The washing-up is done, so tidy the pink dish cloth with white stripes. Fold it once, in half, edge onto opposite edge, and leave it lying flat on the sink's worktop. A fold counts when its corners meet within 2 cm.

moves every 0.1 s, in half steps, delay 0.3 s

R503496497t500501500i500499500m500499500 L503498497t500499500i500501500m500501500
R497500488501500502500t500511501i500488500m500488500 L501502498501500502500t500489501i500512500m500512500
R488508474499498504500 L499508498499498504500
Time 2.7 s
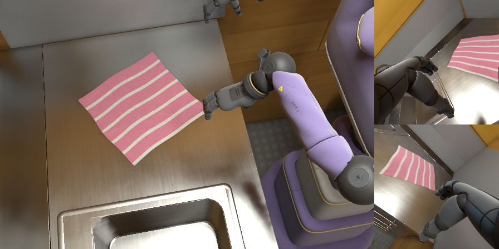C563 R524773485501600500402501482083t517489604i526592607m507592607e614717518 L520746386500600500598500518083t517511604i526408607m507408607e578700322

R479516458498498507500i500490500m500490500 L495518497500498506500i500510500m500510500
R472522446498498507500t500504500 L493524498498498507500t500496500
R464526435498498509500t500509501i500495500 L491530498498496509500t500491501i500505500
R461528430499496511500t500501500i500499500 L491532498499496511500t500499500i500501500
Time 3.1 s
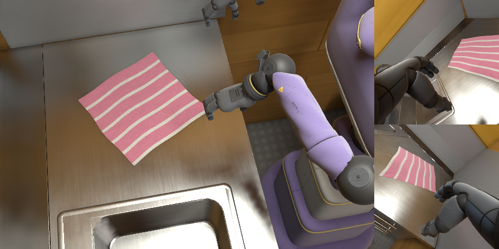C563 R521775480498600500402498481065t517499605i526580607m507580607e612721514 L519748386497600499598503519066t517500605i526420607m507420607e579701323

R462530428499496511500 L491534498499496511500
R462530426497496511500i500501500 L491534496497496511500i500499500
R460530426497496511500 L489532499497496511500
R460530426497496511500 L489532499499496511500
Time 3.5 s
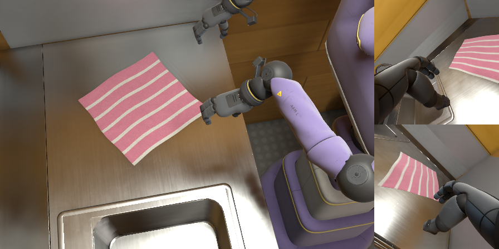C563 R512782466492600498403492479060t517503606i526578607m507578607e606728502 L516755386491600498597509521060t517497606i526422607m507422607e580704325

R463528432499498511500 L491530498498496509500
R470524440498498509500 L493526498498496509500e503506518
R478518452498498507500 L496520499498498507500
R481512464500498506500 L496516499500498506500
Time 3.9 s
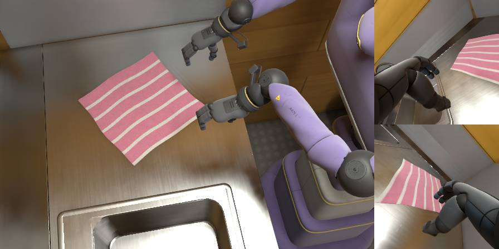C563 R503789451484599496404484476062t517501605i526579607m507579607e599733487 L513763386484599495596517524062t517499605i526421607m507421607e582708329

R489506476 L499510498
hold
hold
hold
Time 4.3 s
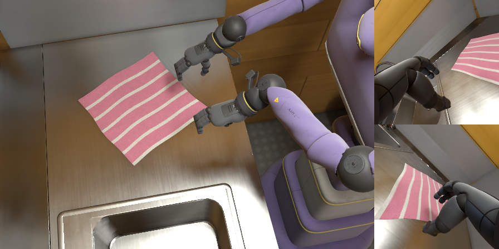C563 R499793443480598495405480475062t517501605i526579607m507579607e595733479 L512767386480598494594521525062t517499605i526421607m507421607e583709332

hold
hold
hold
R504496499 L504494499
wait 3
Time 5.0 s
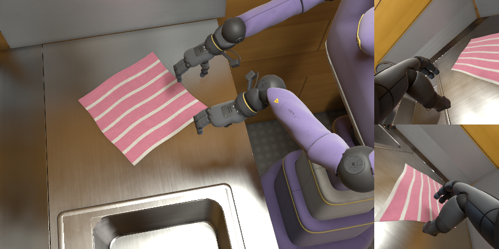C563 R499793443480598495405480475062t517501605i526579607m507579607e595733479 L512767385480598495594521525062t517499605i526421607m507421607e583709332

R502496499
hold
R504494499e499508504 Le496504499
Re502514506
Re501516504 L503496497e494510495
Re499518504 Le494512495
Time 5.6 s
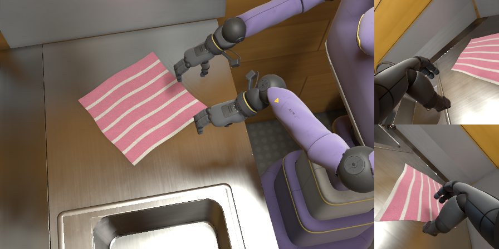C563 R499792443480598495405480475062t517501605i526579607m507579607e595734480 L512766386480598495594521525062t517499605i526421607m507421607e583709331

R502496499e500522506 Le494516495
Re500526508 Le492518494
Re500530508 Le492518494
Re501532510 Le491522492
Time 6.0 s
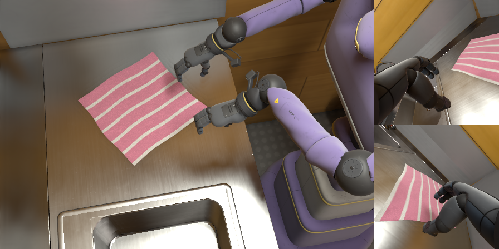C563 R499792443480598495405480475062t517501605i526579607m507579607e596738481 L512766385480598495594521525062t517499605i526421607m507421607e582712330

Re499534511 L502496499e490524493
Re497536511 Le490524493
Re496538509 Le490524493
R502494499e496538509 Le490526493
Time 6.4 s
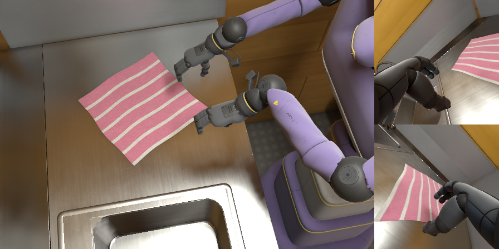C563 R499792443480598495405480475062t517501605i526579607m507579607e596745483 L512766385480598495594521525062t517499605i526421607m507421607e580717328

Re495538510 Le490526495
Re495538510 Le490526495
Re494538508 Le488526495
Re492538509 L501496498e489526497
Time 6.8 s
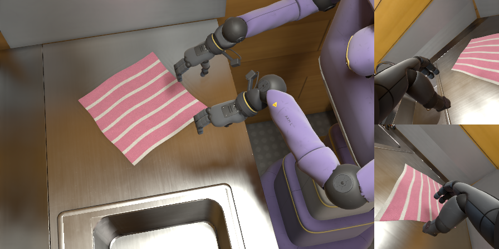C563 R499792443480598495405480475062t517501605i526579607m507579607e596753486 L512766385480598495594521525062t517499605i526421607m507421607e578722326

Re492538507 Le489526497
Re492538507 Le489526497
R504498499e490538507 Le489526499
Re490536507 L502498499500498500500e489524499
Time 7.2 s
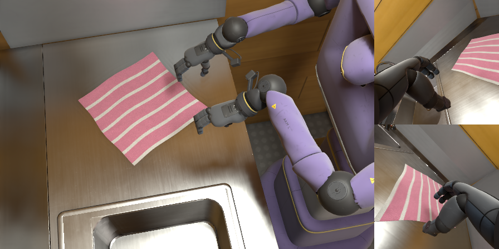C563 R499792443480598495405480475062t517501605i526579607m507579607e594761487 L512766385480598495594521525062t517499605i526421607m507421607e576728324

Re487536506 Le487524500
Re485536504 Le487524498
Re487536504 Le489524497
Re488528503 L501498498e491520498
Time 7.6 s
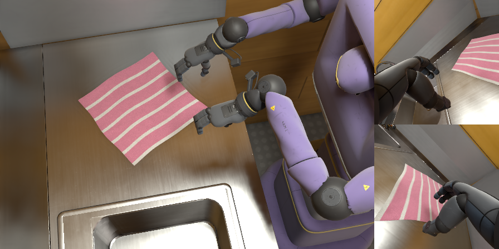C563 R499792443480598495405480475062t517501605i526579607m507579607e592769489 L512766385480598494594521526062t517499605i526421607m507421607e573733324

Re488522503 Le491516498
Re490520501 Le494514500
R504500499e494516500 L504500499e496512499
Re494512500 Le496508499
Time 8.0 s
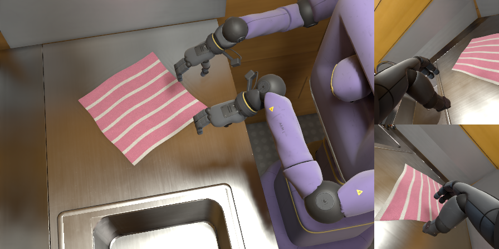C563 R499792443480598495405480475062t517501605i526579607m507579607e590776490 L512766385480598494594521526062t517499605i526421607m507421607e571738323

hold
hold
hold
hold
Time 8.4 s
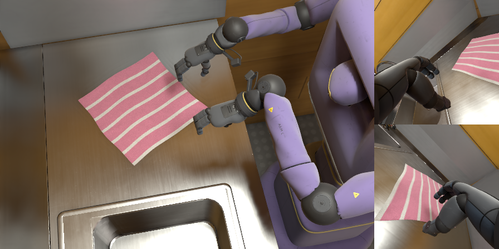C563 R499792443480598495405480475062t517501605i526579607m507579607e589778490 L512766385480598494594521526062t517499605i526421607m507421607e570739323

R494504487 L503508480499498498500
R484508475501498496500 L501518460501496496500
R477512463500498494500 L500524437502494493500
R472514454502498493500 L501528425504494493500
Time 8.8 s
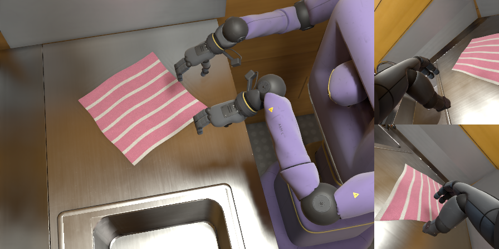C563 R499792443480598495405480475062t517501605i526579607m507579607e588778489 L512766385480598494594521526062t517499605i526421607m507421607e571740322

R470516446504498491500 L503532416504494491500
R467514443504496491500 L501532410504492491500
R465516444502496491500 L500534408504492491500e528506440
R465518446502498491500 L501536410504492491500e529504442
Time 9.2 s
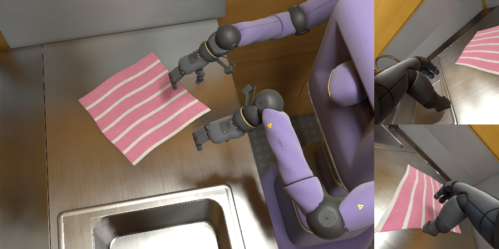C563 R493796435485599496405485474062t517501605i526579607m507579607e580777481 L512772372485599495594515530062t517499605i526421607m507421607e575743311

R468522447504498491500 L500542413504490491500e531506449
R468522449504498491500e456468455 L501544416504492491500
R474522455502498493500e459466468 L502542429502494491500
R480518466500498494500e469472472 L503538445502494493500
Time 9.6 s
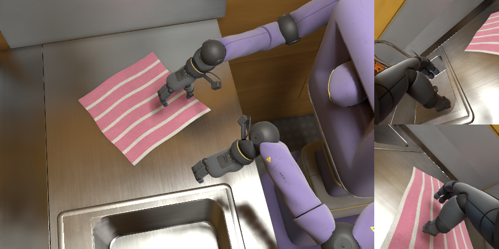C563 R486799424492600497404491472062t517501605i526579607m507579607e573775472 L512779355492600497593509535062t517499605i526421607m507421607e580744301

R487514477e480480475 L502528464
R492510486499498498500e488486479 L501518475501498498500
R496504495e492492488 L502510487
R502500499500500500500
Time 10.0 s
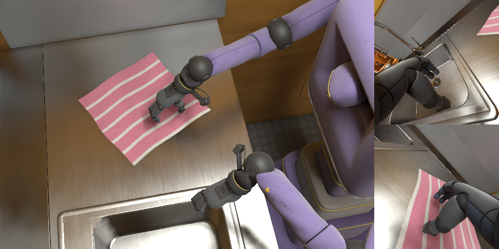C563 R480805414499600499405498470062t517501605i526579607m507579607e565768463 L512790338499600499591502541062t517499605i526421607m507421607e588746292

hold
R502496501
hold
hold
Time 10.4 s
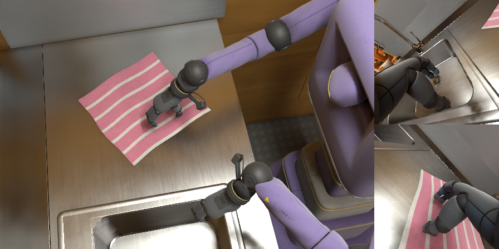C563 R479806413499600500405499470062t517501605i526579607m507579607e564767462 L512792336500600500591500541062t517499605i526421607m507421607e588746292

L501496502
R501498502 L501496504
hold
hold
hold
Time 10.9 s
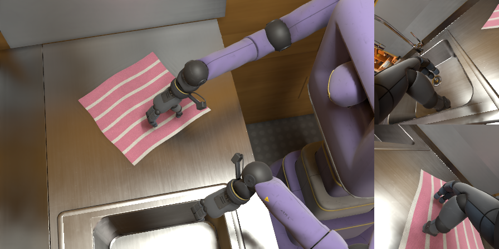C563 R479806413499600500405499470062t517501605i526579607m507579607e564767462 L512791336499600500591501541062t517499605i526421607m507421607e588746292

R502502501
R504512501
R504518501
R504518501
R502512501
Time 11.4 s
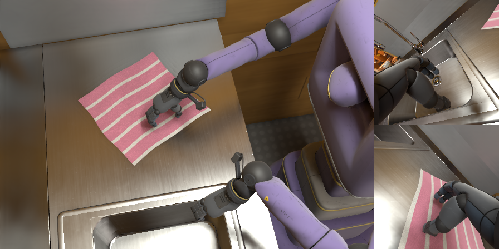C563 R479808413499600500405499470062t517501605i526579607m507579607e564767462 L512791336499600500591501541062t517499605i526421607m507421607e588746292

R502506501
R502502501
R502502501
R502502501
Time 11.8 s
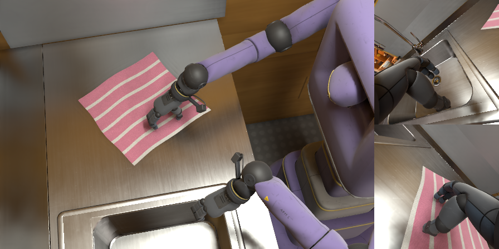C563 R479811413499600500405499470062t517501605i526579607m507579607e565768461 L512791336499600500591501541062t517499605i526421607m507421607e588746292

R502502501
R502502501
hold
hold
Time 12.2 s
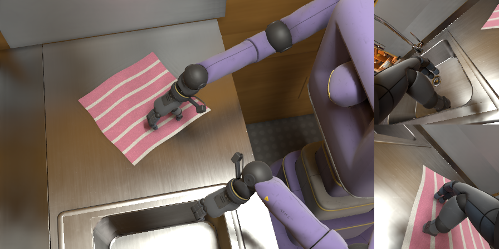C563 R479812413499600500405499470062t517501605i526579607m507579607e565768461 L512791336499600500591501541062t517499605i526421607m507421607e588746292

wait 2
R502500499
hold
R502502501
hold
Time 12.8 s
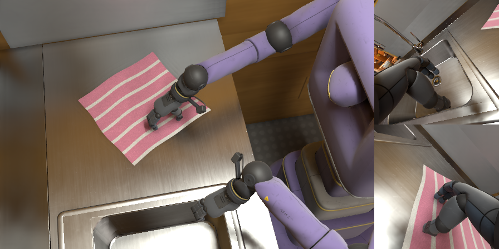C563 R479813413499600500405499470062t517501605i526579607m507579607e565768461 L512791336499600500591501541062t517499605i526421607m507421607e588746292

hold
R502500501
hold
R502502501
hold
Rt500501501
hold
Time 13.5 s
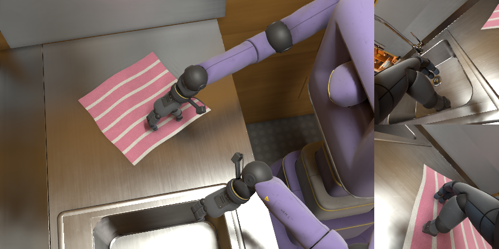C563 R479813413499600500405499470062t517501605i526579607m507579607e565768461 L512791336499600500591501541062t517499605i526421607m507421607e588746292

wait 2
Rt500502500i500498500m500499500
R506502500502502499500t500507500i500494500m500497500
R514504490502504499500t500513500i500491499m500495500
R524502474500508500500i500492499
R537504456500512500500t501508500m500497500
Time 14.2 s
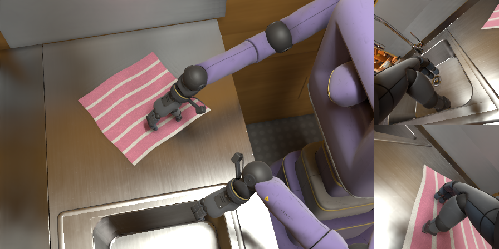C563 R479813413500600500405500470059t517502606i526577607m507577607e565768460 L512791336499600500591501541062t517499605i526421607m507421607e588746292

R546504443500516500500i500495500m500497500
R550504437500518500500i500495500m500497500
R552504437500518500500t502500500m500497500
R552504437500518500500i500497500m500498500
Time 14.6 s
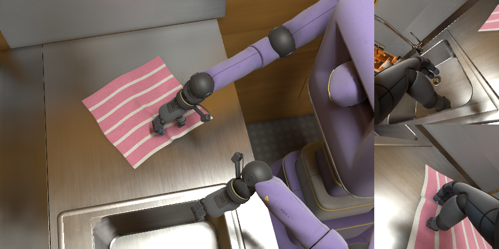C563 R485813405500600500402500478042t515513606i526571606m507571606e568770455 L512791336499600500591501541062t517499605i526421607m507421607e588746292

R552504441500518500500t502500500i500497500m500498500
R540504453500514500500
R528504469500510500500
R516504485m500499500
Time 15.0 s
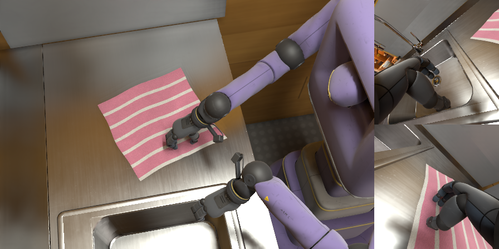C563 R495813392500600500400500491037t516514606i526567606m507567606e573773446 L512791336499600500591501541062t517499605i526421607m507421607e588746292

R509504495500502500500
Rm500499500
Ri500499500
hold
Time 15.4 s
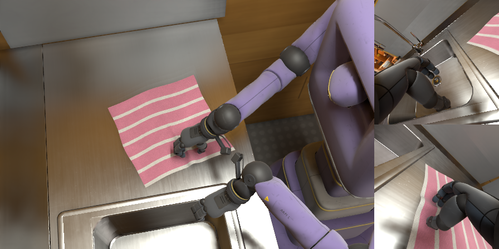C563 R498813387500600500400500495035t516515605i526566606m507566606e575773443 L512791336499600500591501541062t517499605i526421607m507421607e588746292

Ri500499500
R503500503m500499500 L501498504
R500486508500496500500e488496516 L494504521
R494470516500490500500e476492532 L486510539
R479456535499486502500t500495500i500505500m500505500e471490542 L481512556
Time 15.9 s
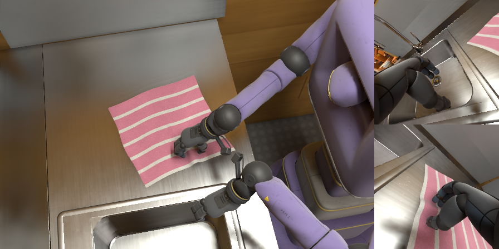C563 R498813387500600500400500495035t516515606i526565606m507565606e575773443 L512792336499600500591501541062t517499605i526421607m507421607e588746292

R468456555498484501500t500487500i500514500m500514500 L478514561
R468466555500488500500 L484510551
R484482530 L495504524
R496494509 L501500504
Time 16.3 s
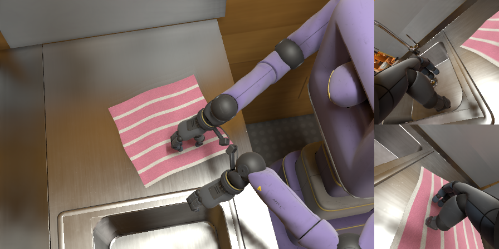C563 R494806394500600500401500486045t517510606i526570607m507570607e570772451 L507795346500600500591500541062t517499605i526421607m507421607e583748301

hold
hold
hold
R491498519500496500500 L496502516
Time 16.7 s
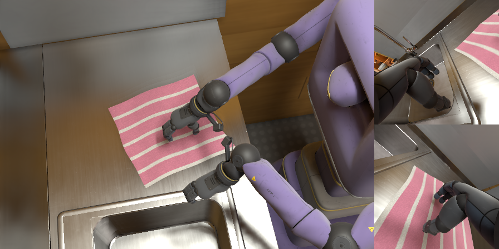C563 R492804398500600500401500484061t517502606i526578606m507578606e569771454 L506796349499600500591501541062t517499605i526421607m507421607e581749304

R480500537500492500500 L490508530
R466502556500488500500 L484512546
R459502566498486501500 L481512556
R453502576499486502500 L479514562
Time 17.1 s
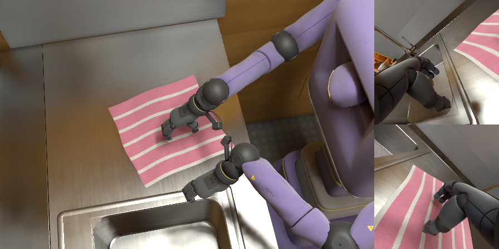C563 R490804402500600501402500481061t517502606i526579606m507579606e568771456 L505797352500600500591500541062t517499605i526421607m507421607e580749307

R453502580501484502500 L477516565
R451502581500482500500 L478518567
R452504579498482501500 L477520565e482492582
R458504569498486501500 L481522558500498500500e483484578
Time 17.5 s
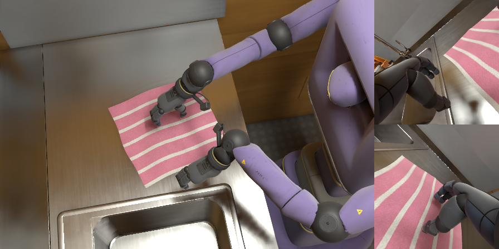C563 R479805417499600500404500471061t517502606i526579606m507579606e564768465 L500801365500600500591500541062t517499605i526421607m507421607e576751321

R466504556500488500500 L484520546e486482567
R476502540501492502500 L489516532e493488554
R484500525501494502500 L494510521501500502500
R495498512 L499504511
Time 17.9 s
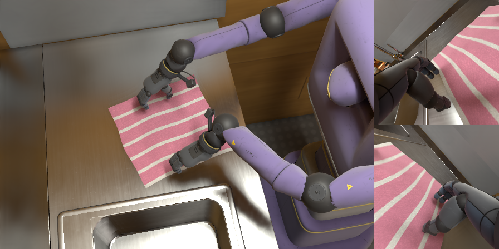C563 R470807432500600499408500460061t517502606i526579606m507579606e559761471 L495806377500600500591500542062t517499605i526421607m507421607e573748336

hold
R504498499
hold
hold
